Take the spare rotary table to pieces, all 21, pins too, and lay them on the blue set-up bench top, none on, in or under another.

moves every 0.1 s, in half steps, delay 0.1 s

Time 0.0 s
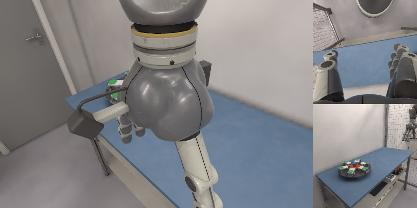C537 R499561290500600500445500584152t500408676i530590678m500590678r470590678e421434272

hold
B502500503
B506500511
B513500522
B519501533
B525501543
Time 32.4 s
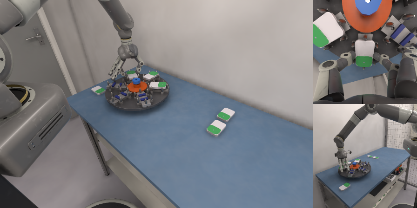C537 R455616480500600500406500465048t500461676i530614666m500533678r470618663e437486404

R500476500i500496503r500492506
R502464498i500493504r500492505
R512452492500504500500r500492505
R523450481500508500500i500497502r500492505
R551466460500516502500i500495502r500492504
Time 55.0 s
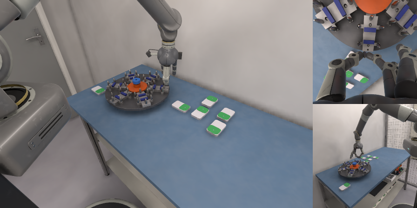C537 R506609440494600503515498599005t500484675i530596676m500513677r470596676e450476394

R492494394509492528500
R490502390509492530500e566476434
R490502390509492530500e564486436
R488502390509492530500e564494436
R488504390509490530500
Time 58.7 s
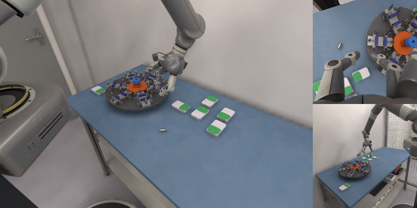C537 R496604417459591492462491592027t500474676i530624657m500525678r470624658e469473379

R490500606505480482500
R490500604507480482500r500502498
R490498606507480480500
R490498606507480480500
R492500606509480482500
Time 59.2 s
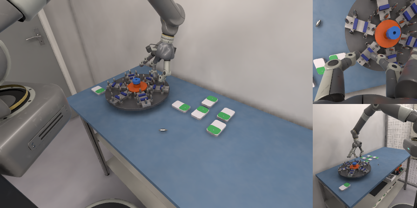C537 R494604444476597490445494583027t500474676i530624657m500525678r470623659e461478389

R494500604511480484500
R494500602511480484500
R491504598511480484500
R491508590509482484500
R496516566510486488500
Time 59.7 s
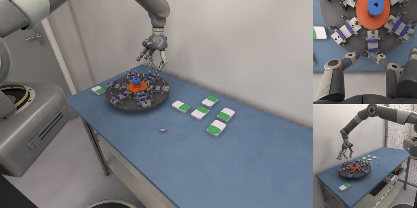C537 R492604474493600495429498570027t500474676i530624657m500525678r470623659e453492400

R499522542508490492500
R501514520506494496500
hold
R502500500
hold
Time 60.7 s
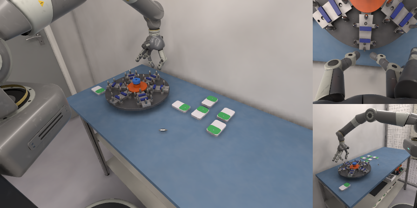C537 R492609484500600500423500564026t500475676i530624657m500524678r470623659e451500404

R502538500t500505500m500495500
R500524500t500505500m500495500
R500514500t500505500m500495500
R500508500t500505500m500495500
R500508500t500505500m500495500
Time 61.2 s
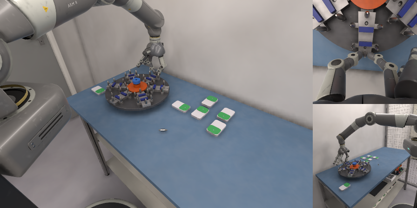C537 R492617485500600500423500564011t500482676i530624657m500516678r470622659e452506405

Rt500504498m500494497r500502498
Rt500512494i500495504m500481491r500499501
Rt500520490i500493506m500470484r500496504
Rt500521489i500492506m500468482r500493506
Rt500521490i500492506m500467483r500491506
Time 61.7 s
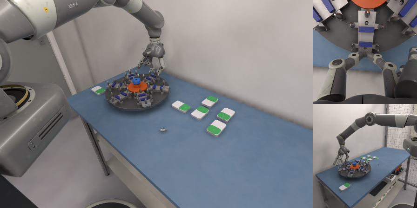C537 R492618485500600500423500564006t500485675i530621660m500514677r470620661e452507405

Ri500492506r500492506
Ri500492505r500492505
Ri500492505r500492505
R500498500i500492505
R500496500i500492505r500494503
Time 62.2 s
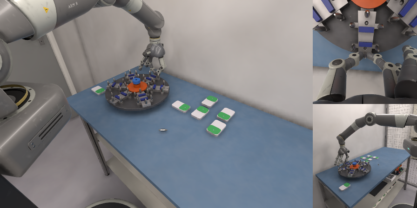C537 R492618485500600500423500564005t500485675i530607670m500514677r470606671e452507405

R500494500i500492505r500495503
R500490500i500494503r500495503
R500488500500500498500
R500488500
R500486500i500497501m500468482
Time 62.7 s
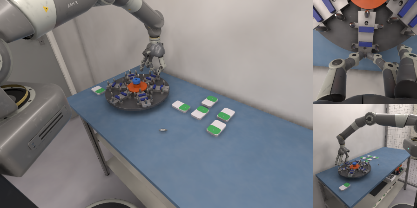C537 R492617484500600500423500564005t500485675i530598675m500514678r470599675e452506405

R502482500
R500480500
R500482498
hold
R500502500
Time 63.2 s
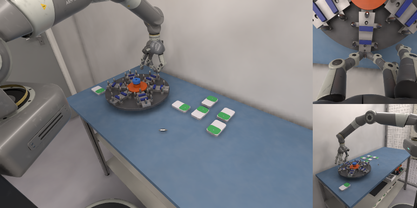C537 R492614484501600500423500564005t500485675i530595676m500514678r470599675e451503404

hold
hold
R500484498500500502500
R502468496498500502500
R509458478494500506500
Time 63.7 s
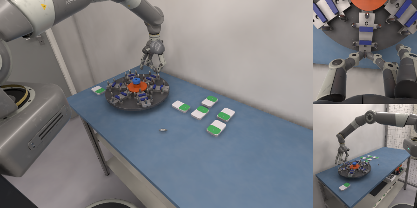C537 R492613484500600500423500564005t500485675i530595676m500514678r470599675e451502404

R516458453492502510500
R530470429490502512500e521458475
R537484411488500514500
R537496403489502516500
R537500403489502516500
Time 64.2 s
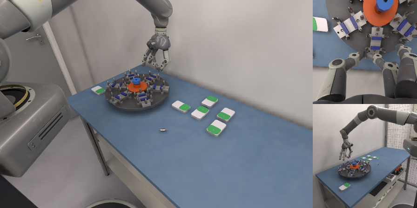C537 R498604469491599493424497565005t500485675i530595676m500514678r470599675e456493399

R537502403487500516500
R537502403486500514500
R537502403488502514500
R539500403489502516500
R539500401487500516500
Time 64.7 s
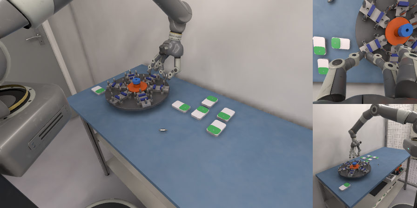C537 R507604442477596484425493566005t500485675i530595676m500514678r470599675e467487389

R537502403487500516500
R537504403488500514500
R537504403488500514500
R537502403489500516500
R537506405489500516500e535526477
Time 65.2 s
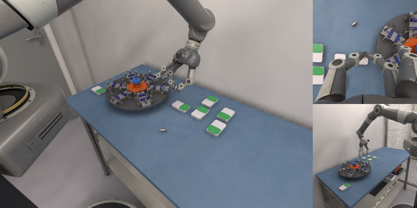C537 R517604415463589474427489567005t500485675i530595676m500514678r470599675e479488380

R533524411488500514500
R529548423488498514500
R522574443489498516500
R515590465488498514500
R507590484490498512500
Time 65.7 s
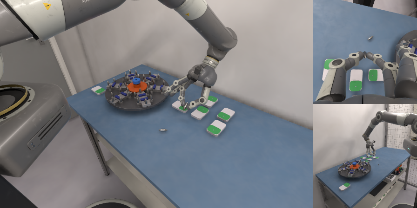C537 R526617391449578465428484568005t500485675i530595676m500514678r470599675e491511375

R504578494492500510500
R500556496
R500536498
R500518502
R500510502
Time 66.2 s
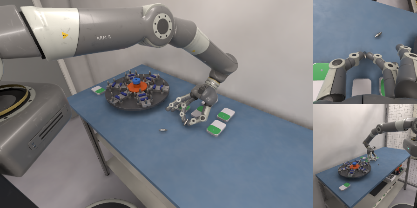C537 R527632389444573461429482568005t500485675i530595676m500514678r470599675e493530373

R502504502
hold
hold
Rt500515493m500475487
R500498500t500505498m500491497
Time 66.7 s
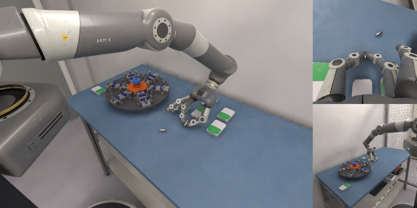C537 R527634389444573461429482568005t500485675i530595676m500514678r470599675e493531373

Rt500499500m500501500
R500498500t500498500m500502500
R500498500t500497500m500503500
R500494500t500496500m500503500
R500480500t500491500i500514492m500508500r500513492
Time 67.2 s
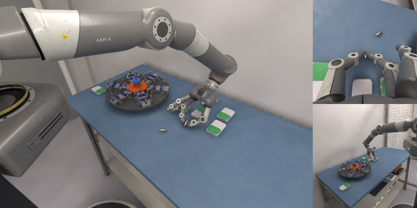C537 R527633389444573461429482568012t500482675i530595676m500517678r470599675e493530373

R498460500500498500500i500517491m500507500r500519488
R496436502502492496500i500517490r500519487
R492420508506486492500i500515490r500512491
R483408521508482490500i500513490
R471408533508480488500r500505496
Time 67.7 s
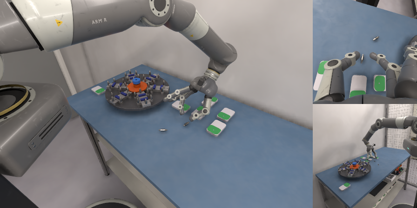C537 R526620390449576460425483564027t500474675i530615665m500524678r470618663e491512376

R456428554510478488500i500505495r500505496
R442454572510478490500
R437478582510478490500e441454536
R435494586512478490500i500501499e441466536
R433498584512478492500e445472530
